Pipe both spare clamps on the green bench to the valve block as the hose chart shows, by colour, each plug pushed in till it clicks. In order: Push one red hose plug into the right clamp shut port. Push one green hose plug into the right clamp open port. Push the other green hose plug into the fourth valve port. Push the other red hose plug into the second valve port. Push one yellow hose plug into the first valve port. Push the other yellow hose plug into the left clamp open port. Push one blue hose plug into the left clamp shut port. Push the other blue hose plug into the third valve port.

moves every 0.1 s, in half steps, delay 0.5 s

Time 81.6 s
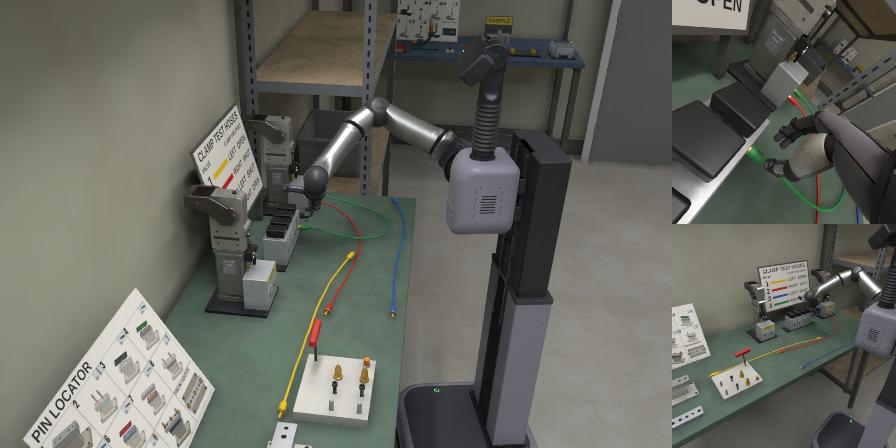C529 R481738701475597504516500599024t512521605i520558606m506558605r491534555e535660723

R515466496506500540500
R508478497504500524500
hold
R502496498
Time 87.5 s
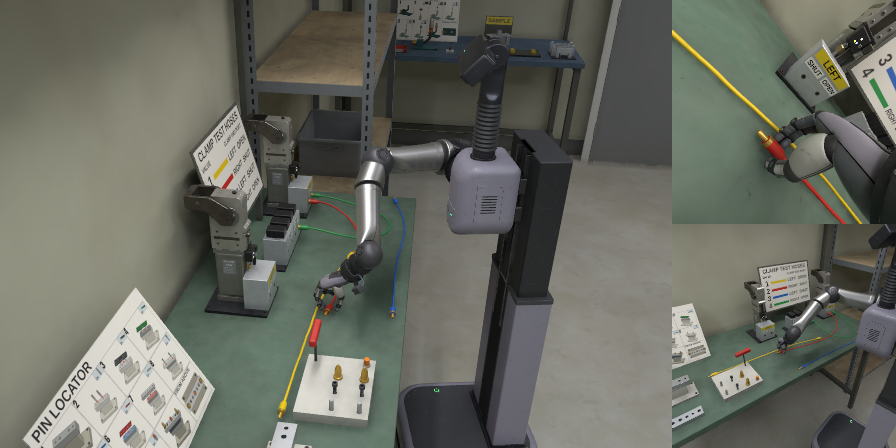C529 R496759607498600500406498533022t512522604i520557606m506557605r491534555e529681666

Rt501506498i499497499m500498499
Rt501514495i498494497m499496497r500500499
Rt502522492i497491496m499493496r500500497
Rt503527490i498489495m499491495
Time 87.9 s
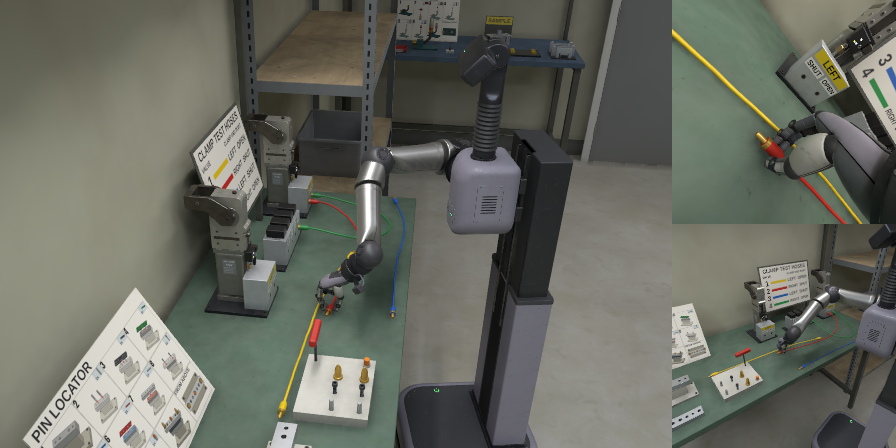C529 R497759607498600500405498533014t512523605i520550606m506550606r491534555e529680666

Rt503525491
Rm499490495r500500498
Rr500500498
Rr500500498
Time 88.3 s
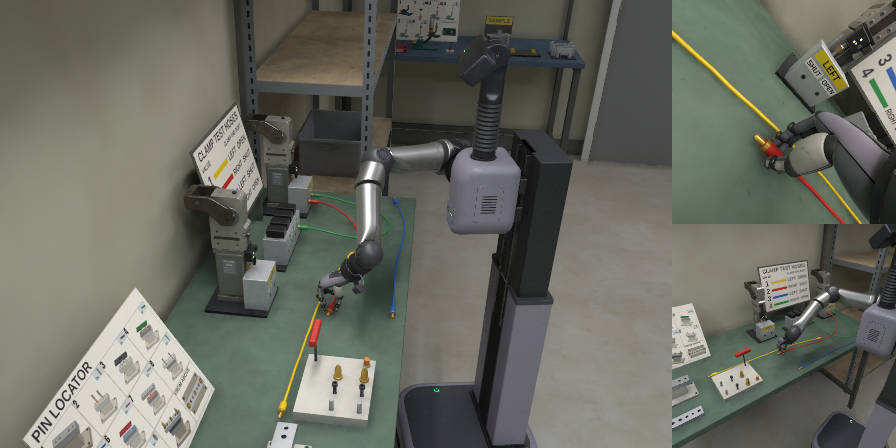C529 R497759607498600500406498533011t512525605i520548606m505548605r491534554e529680666

hold
Rr500500498
hold
R499494504
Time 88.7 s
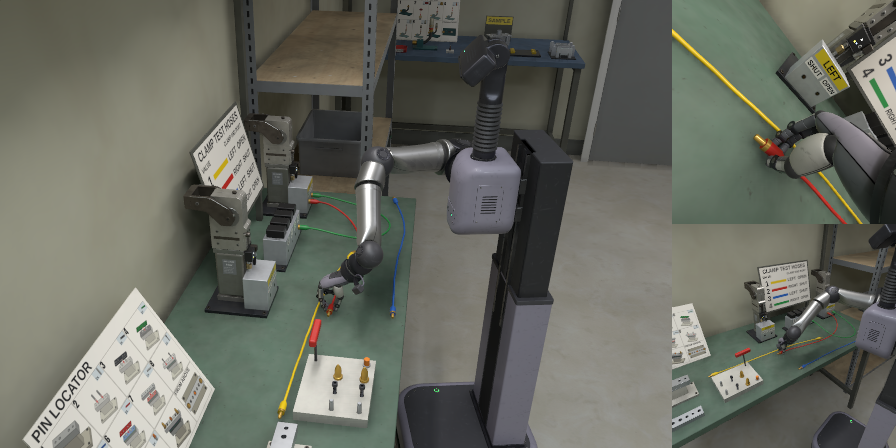C529 R496759607498600500406498533010t511525605i521547605m505548605r491534552e529681666

R499474506m500491496r500501498
R501456518500504500500
R503444534500516500500
R506448552500528500500
R505458560500540500500t505524491i497489495m500490495r500501499
R504470566500546500500
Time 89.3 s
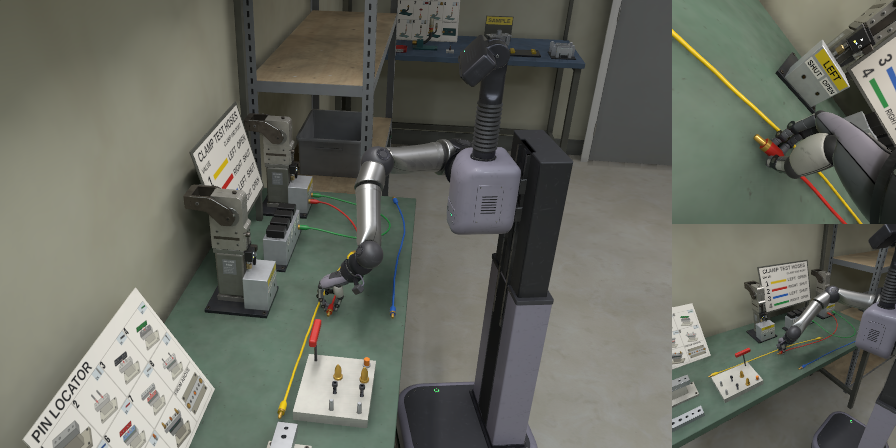C529 R496759607498600501406498533010t511526605i521547605m504548605r492534549e529680666

R505476570500548500500
R504482574500550500500
R504484578500550500500
R505486580502550498500
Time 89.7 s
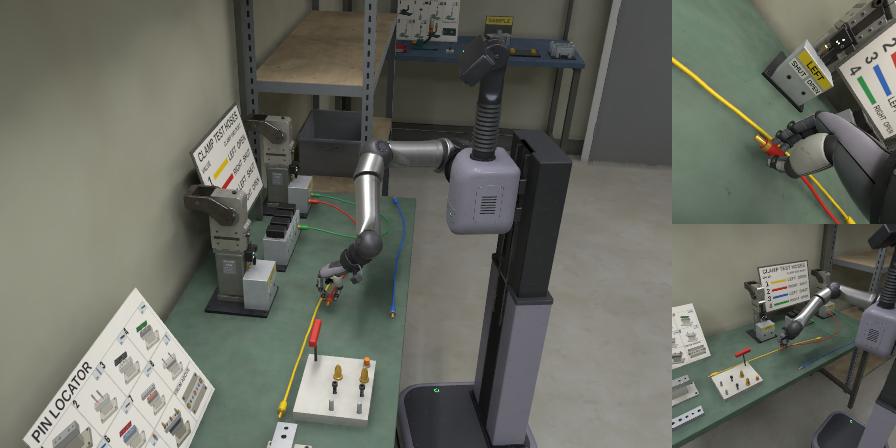C529 R497751612498600500409498541010t511526605i521547605m505549605r491535547e528674671

R505486582502550498500
R505488584500550498500
R504490588500550500500
R504492590500550500500
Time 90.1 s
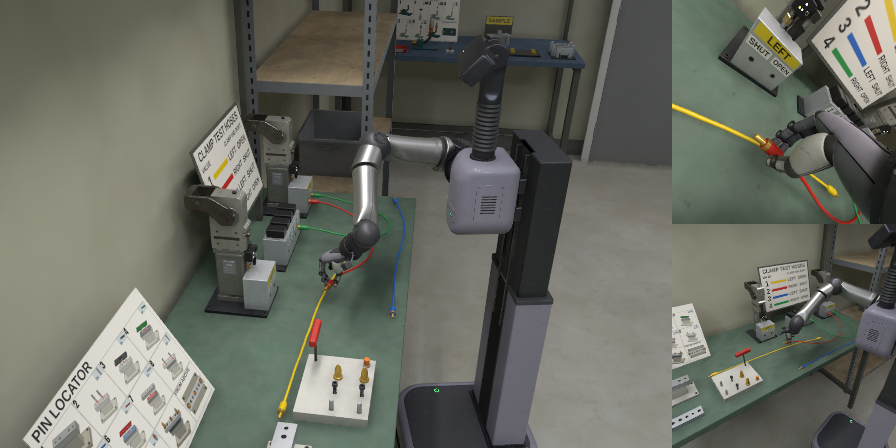C529 R497748624498600500423499563010t512526605i521547605m506549605r491536547e527671677

R505494592500550500500
R505494594500550500500
R503496595500550500500
R503498595500550498500
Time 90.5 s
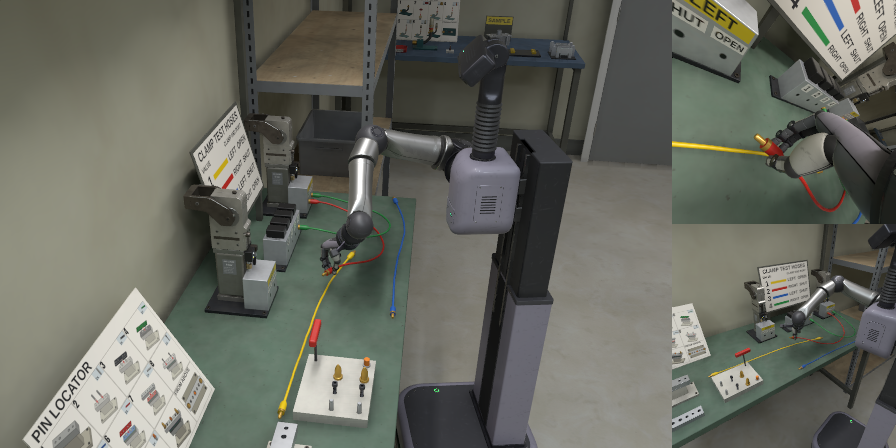C529 R497746637499600501443499582010t512526605i521547605m506549605r491536547e525670685

R501502593500550498500
R500504589500550500500
R499508583500550500500
R497510569500544500500
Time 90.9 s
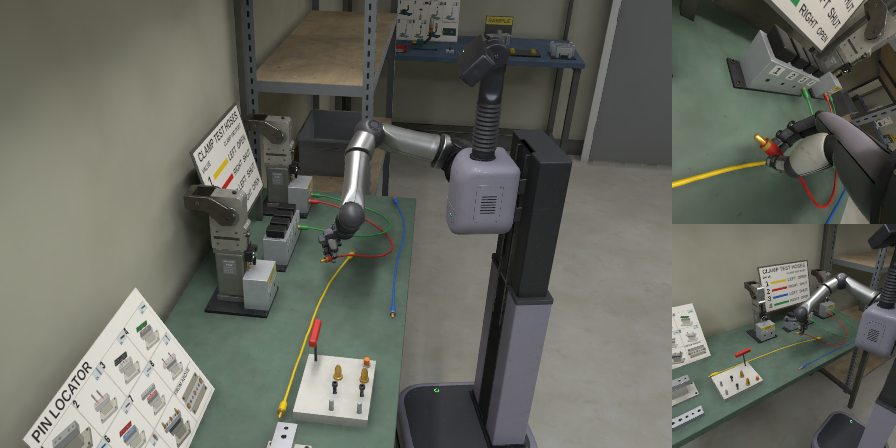C529 R498745651499600500467500594010t512526605i521547605m506549605r491536547e525668695

R494512552502538500500
R495512531502528500500
hold
hold
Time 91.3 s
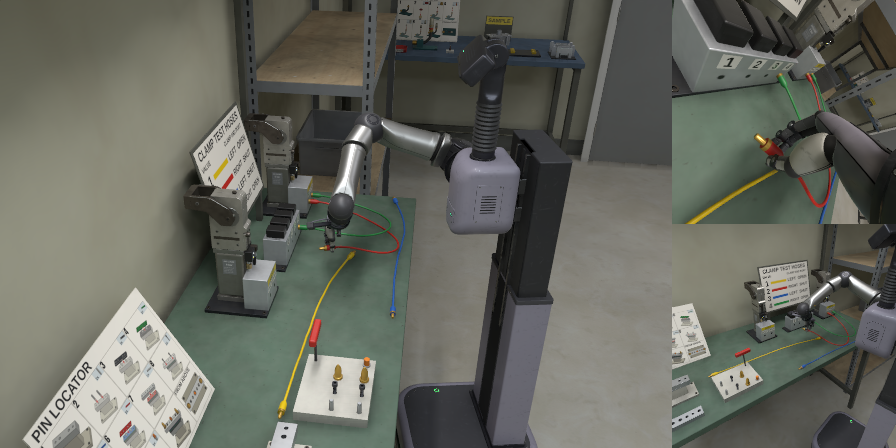C529 R497745666500600500494500600010t512526605i521547605m506548605r491536547e526669705

R500500500500502500500
hold
hold
hold
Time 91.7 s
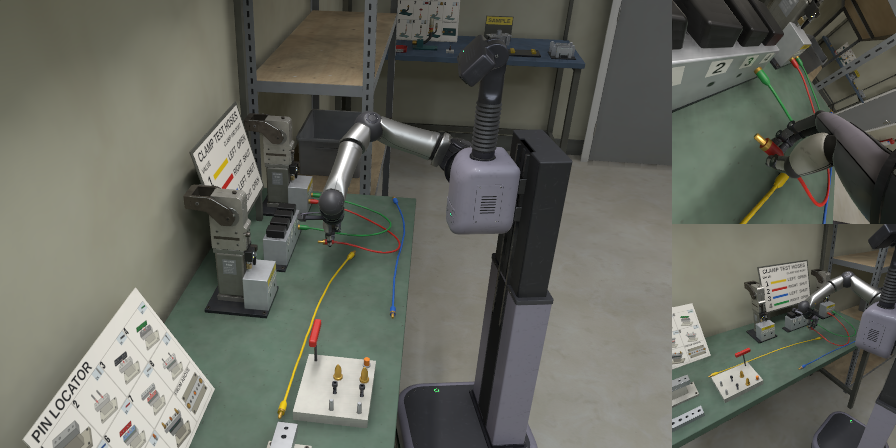C529 R496747674500600500514500599010t512526605i521547605m506548605r491536547e526670708

hold
hold
R502498498
hold
hold
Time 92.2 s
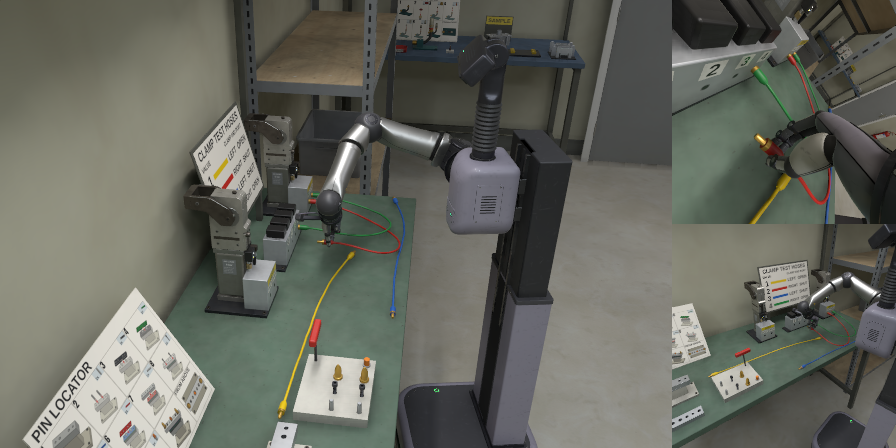C529 R496748675500600500516500599010t512526605i521547605m506548605r491536547e526671708

R484502501500504500500
R464506502500508500500
R442510505500514500500
R428512507500518502500
R429510509500516502500
R436506508
R453500508
R466498505
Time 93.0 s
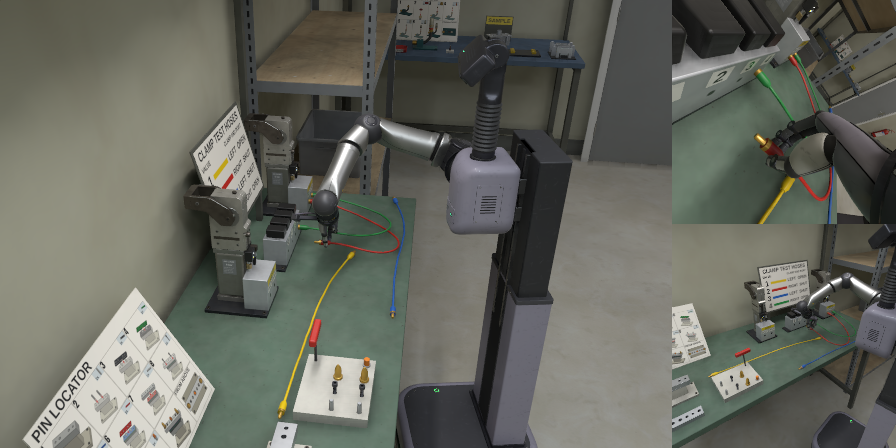C529 R492749675500600500519500598010t512526605i521547605m506549605r491536547e525672706

R476496504
R482498503t505524491i496488496
R486498500
R488498502
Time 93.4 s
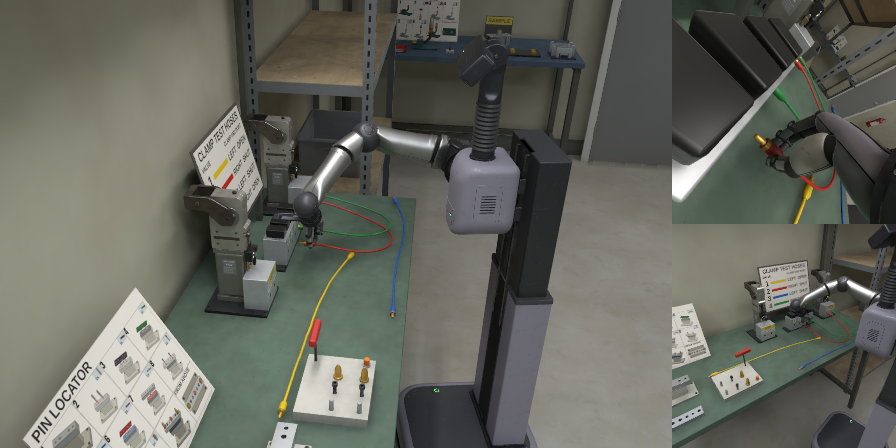C529 R481750676500600500526500597010t512526605i521547605m506549605r491536547e523677702

R490498500
R490498500
R490498500
R490498500
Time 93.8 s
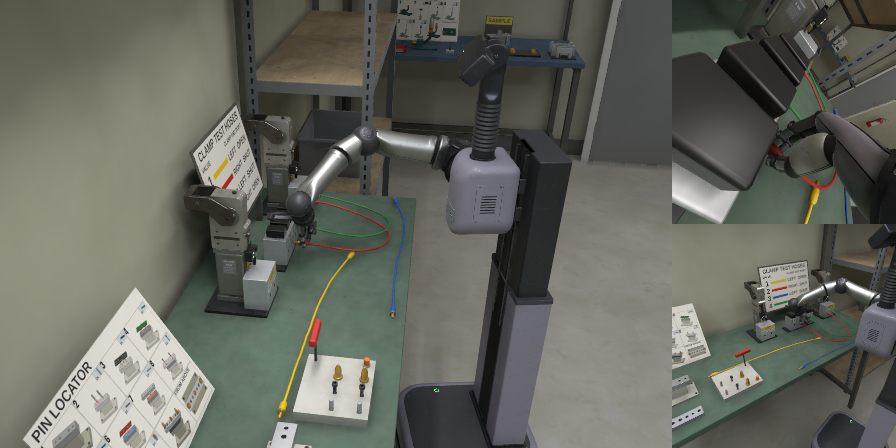C529 R477750677500600500526500597010t512526605i519548606m506548605r491536547e523678700

hold
R492498499
hold
hold
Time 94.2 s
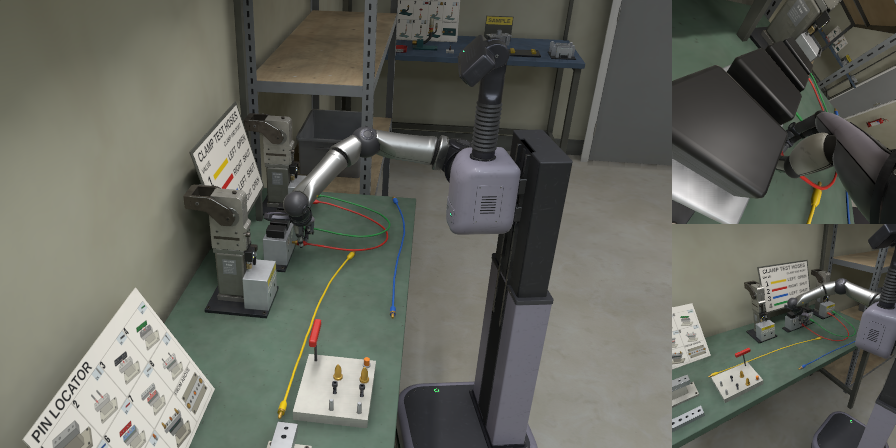C529 R476750677500600500526500597010t512526605i519548606m506549605r491536547e523679699

hold
R496498499500496502500t505528488i498485493m499488493
R493498497500492502500t507538479i497480489m498482489
R491498497500488502500t507539478i497479489
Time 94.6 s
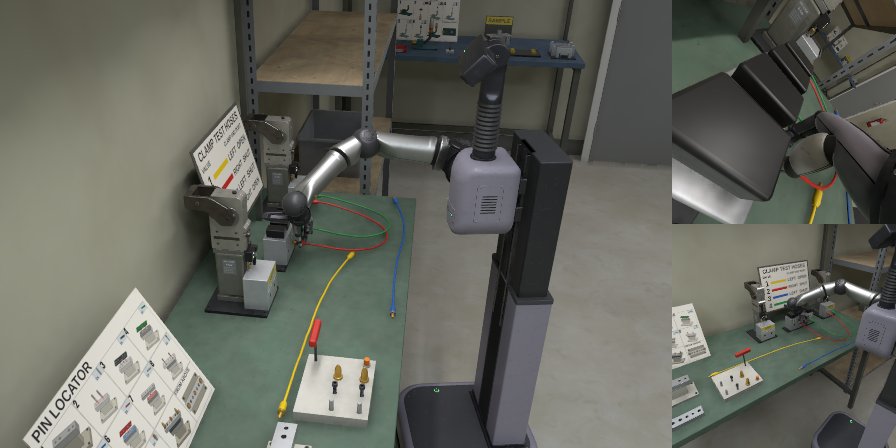C529 R475750677500600500526500597010t512526605i519548606m506549605r491536547e523679698

R489498496500488502500
R489498496500490500500m498481489
R491498495
hold
hold
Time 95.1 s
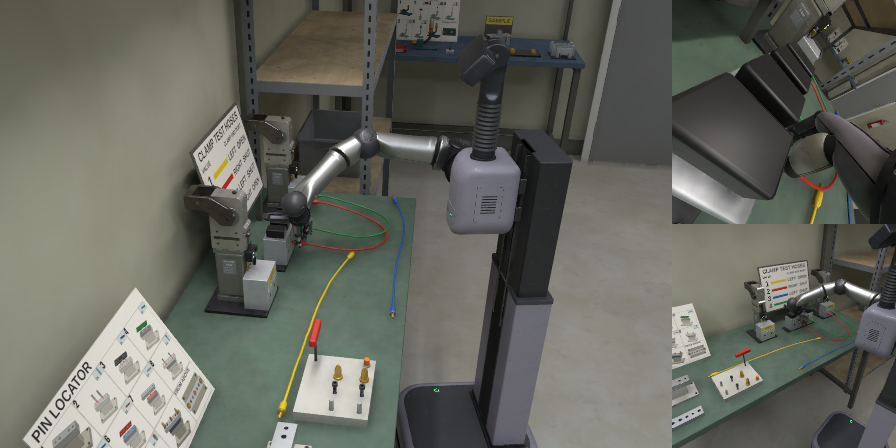C529 R475750677500600500524500597009t512527605i519548606m506548605r491536547e523679698

hold
hold
R491498497
R487498496
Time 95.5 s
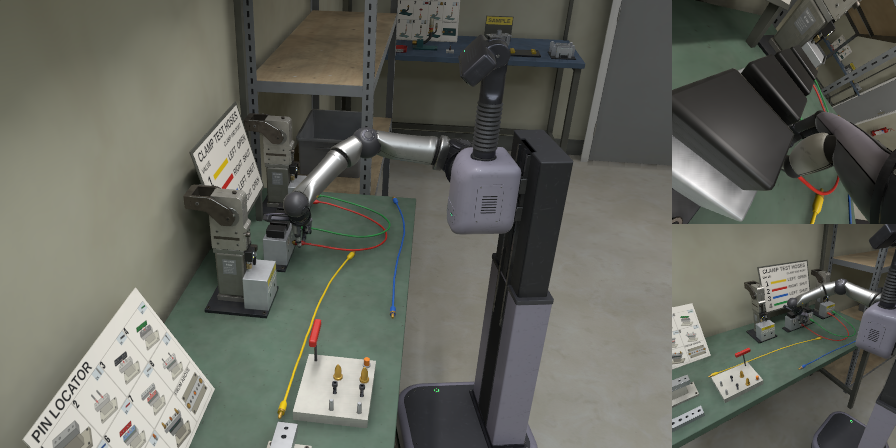C529 R474750677500600501519499598009t513527604i520549606m505548605r491536547e523679698

R483498497
R479498495
R475496494
R473498494
R470498493
R470498493
R472496490
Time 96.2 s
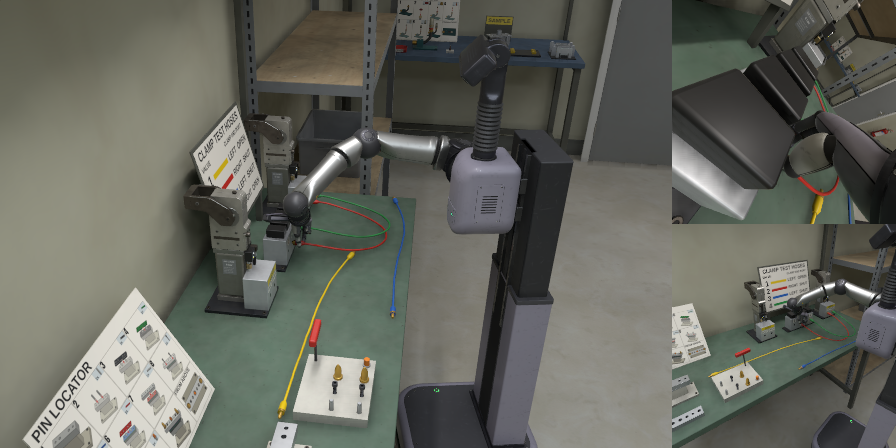C529 R474750677501600501519499598009t512527604i520549606m505549605r491536547e523679698

R472496492498500502500
hold
R474496492498498502500t508536479
hold
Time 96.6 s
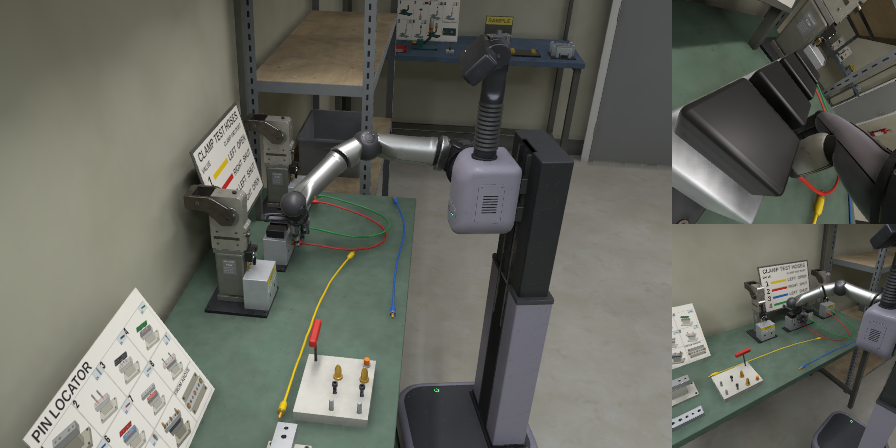C529 R473750677501600501519499598009t511528604i519550606m504550606r491536547e522681696

hold
hold
R487498496499498506500
R498498500
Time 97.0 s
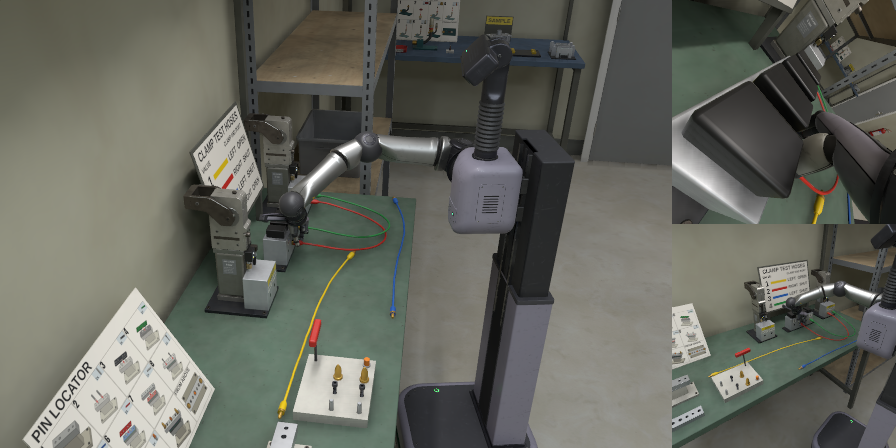C529 R472750677502600501520499598009t510529604i519550606m504551606r491536547e522682695

R506498501
R511498502
hold
R506498501
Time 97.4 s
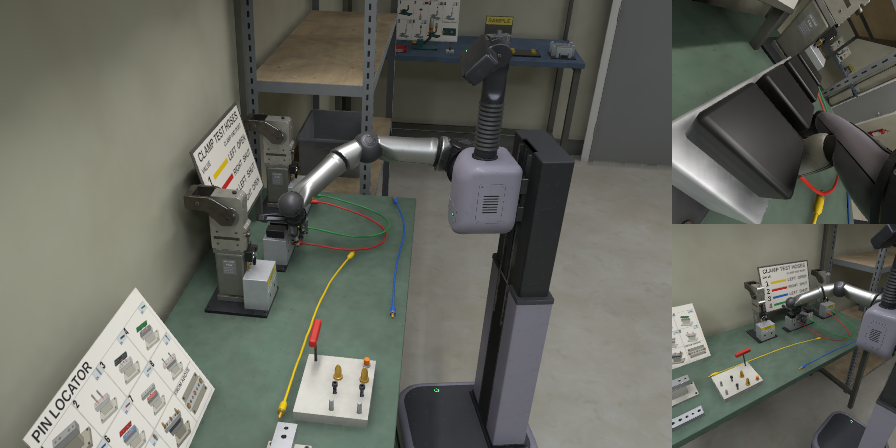C529 R472750677502600501520499598009t509529604i519551606m504551606r491536547e522681695

hold
hold
hold
Rt504529486i496483493m499485492
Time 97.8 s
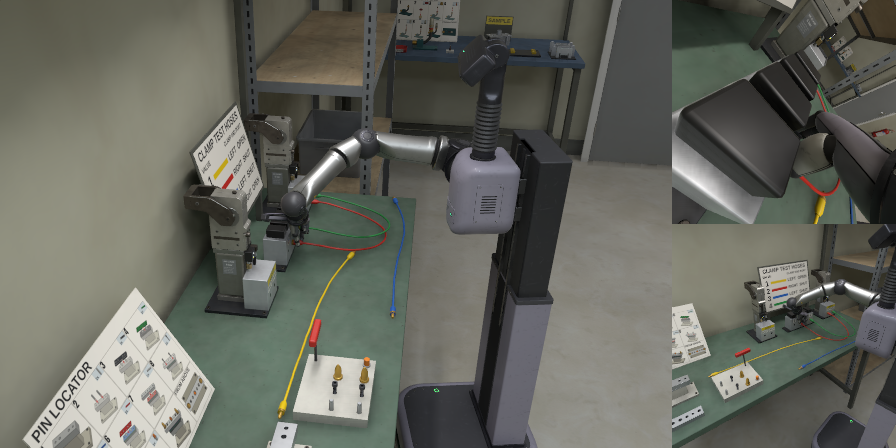C529 R473750677500600500519500598009t511529604i520550606m505550606r491536547e522679698

Rt501511497i499494498m500495498
Rt500499500i501501500m501501500
Rt501498500i502502500m501502500
Rt501498500i501504500m500503500
Rt500497500i500504500m500504500
Rt500495499i500507499m501506499r500499504
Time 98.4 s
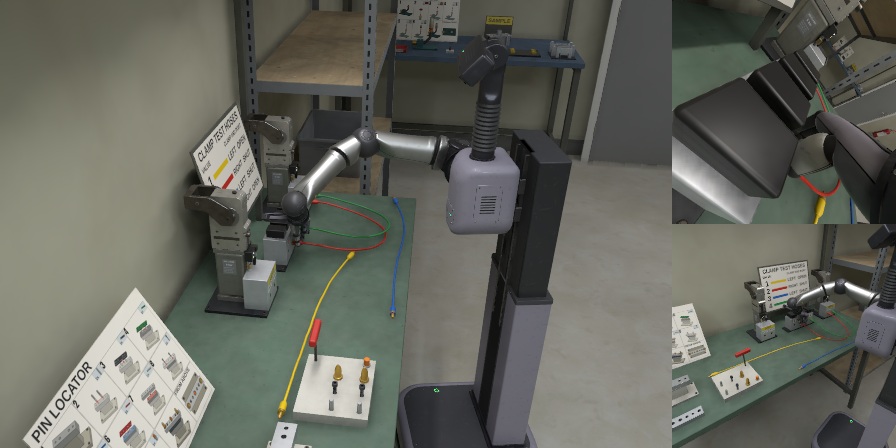C529 R473750677499600500519500598009t511528604i518550606m503550606r491536547e523679699

Rt501495499i500504499
Rt501498500r500499504
Rm500501500r500499505
R502494498
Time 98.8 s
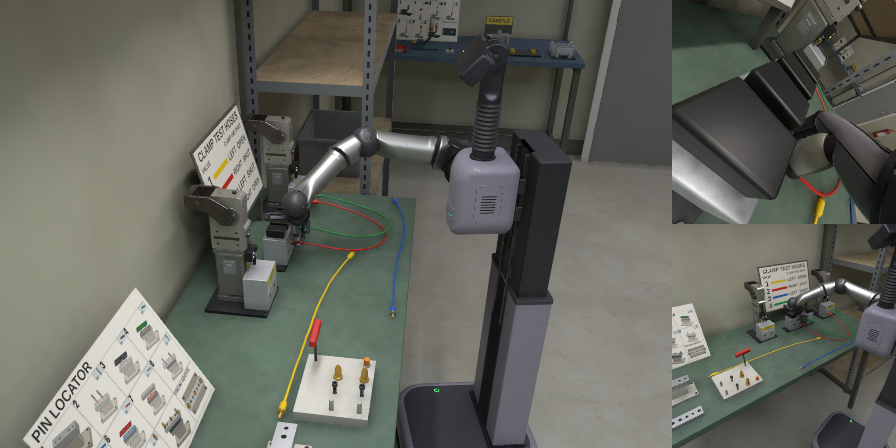C529 R473750678499600500519500598017t512524605i520553606m504553606r491536547e523678699

R504482497t500501500r500499504
R508464497500500502500r500500502
R519444495502500514500
R530430495507500529500
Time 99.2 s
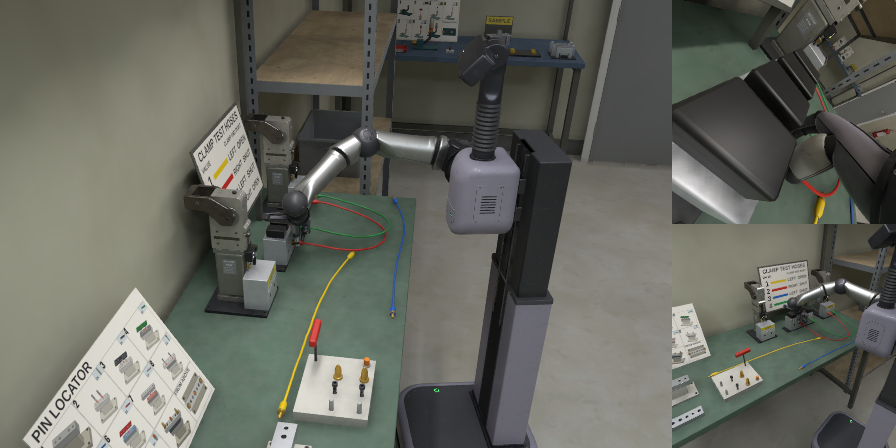C529 R473750678500600500519500598025t512520604i520557605m505558605r492535551e523679699

R538430494509498547500e523434543
R541438493512498561500
R541446491513498569500
R539452492512498573500
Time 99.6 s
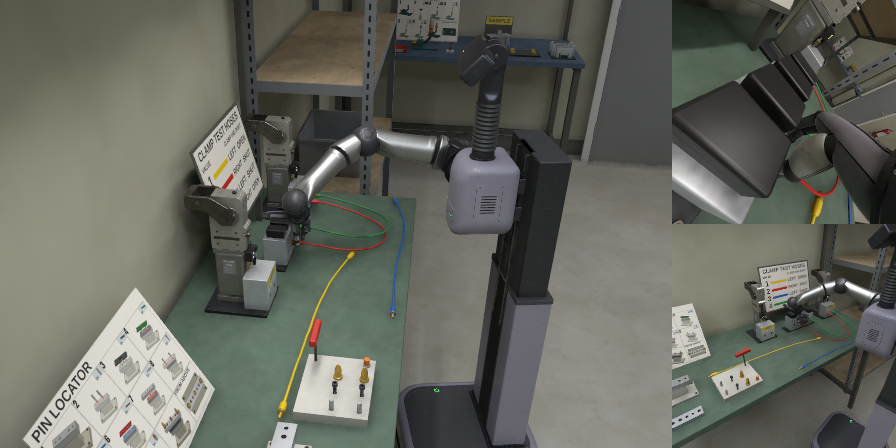C529 R474747677499600500519500598024t512521604i520557605m505558605r492534555e523675700

R535456492512498575500
R531458493511496571500
R526460496510498563500
R520462497508498551500
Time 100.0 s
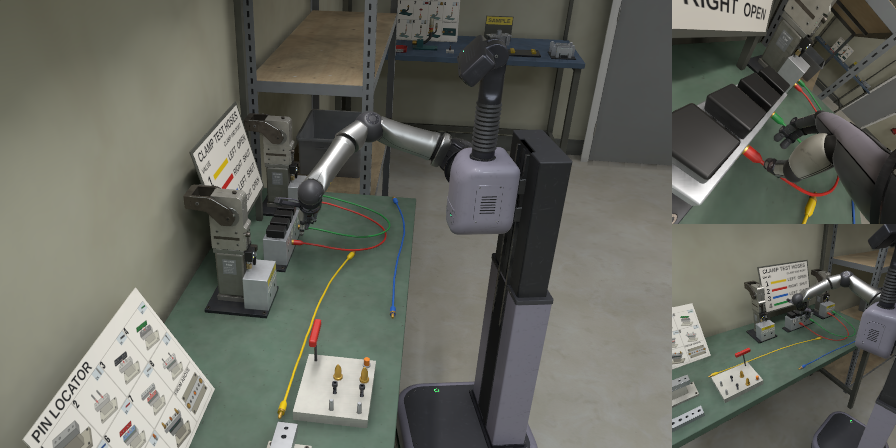C529 R478737677474596505518500598024t512521604i520557605m505558605r492534555e527665706

R512472498505500534500
hold
hold
hold
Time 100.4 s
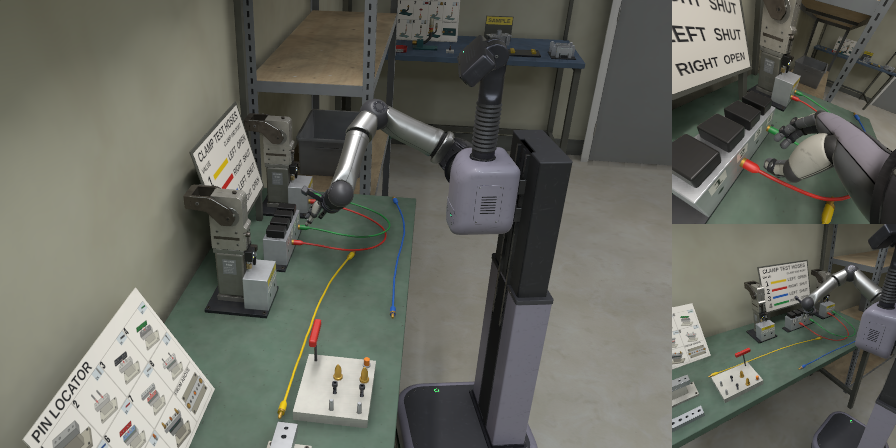C529 R482728676435575510516500599024t512521604i520557605m505558605r492534555e530658706

hold
hold
B501504500
B504517499
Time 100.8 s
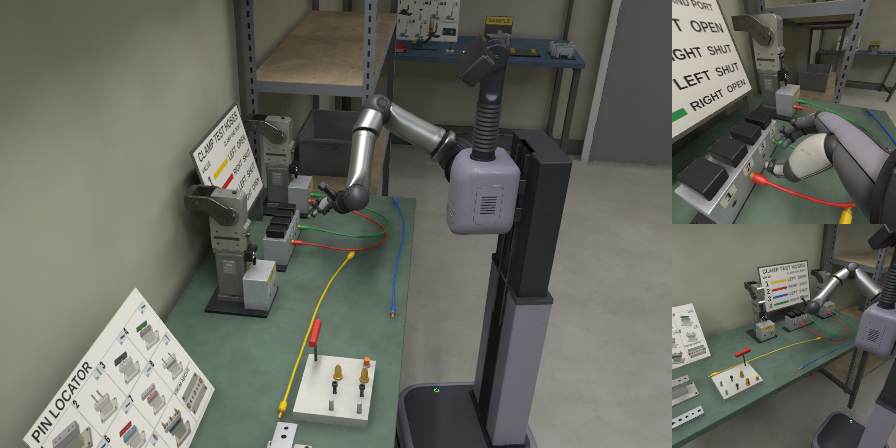C529 R483725676425565512516500599024t512521604i520557605m505558605r492534555e531656704

B507532498
B509541498
B508541499
B506531499
B503514499
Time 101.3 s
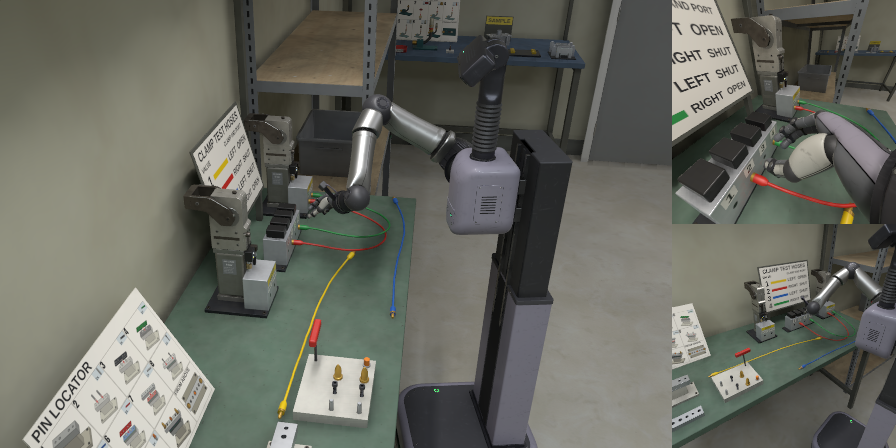C529 R483725676425565512516501599024t512521604i520557605m505558605r492534555e531656702

hold
hold
hold
hold
